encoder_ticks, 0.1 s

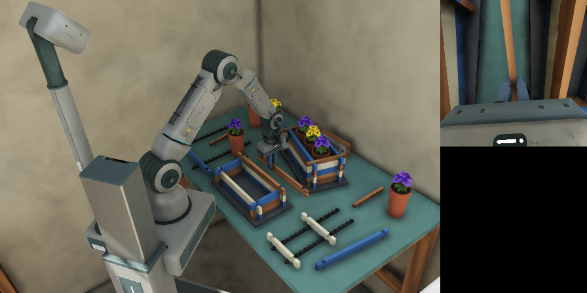R joints 27 43 -3 107 4 31 93, 492 -239 856, 0 1 -100, -82 57 1, 11. Torso joints 559. Base. Camera -766 -626 1913, 73 36 -59, 38 -92 -9
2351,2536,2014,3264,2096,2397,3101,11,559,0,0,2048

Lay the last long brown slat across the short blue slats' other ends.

2340,2458,2013,3317,2087,2425,3118,6,561,0,0,2048
